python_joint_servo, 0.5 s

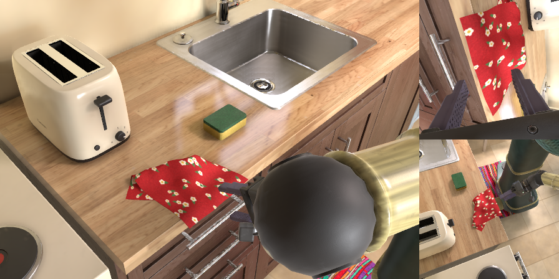R joints 15 78 -28 140 34 -62 -39, 240 -370 948, 0 -86 -50, 0 -50 86, 56. Torso joints 846. Camera 649 -20 1585, -53 -53 -66, -71 70 1
arm.servo_j([0.266, 1.360, -0.482, 2.439, 0.589, -1.080, -0.687])
arm.gripper.move(0.056)
torso.move(0.846)

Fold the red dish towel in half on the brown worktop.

arm.servo_j([0.321, 1.406, -0.506, 2.347, 0.551, -1.056, -0.699])
arm.gripper.move(0.060)
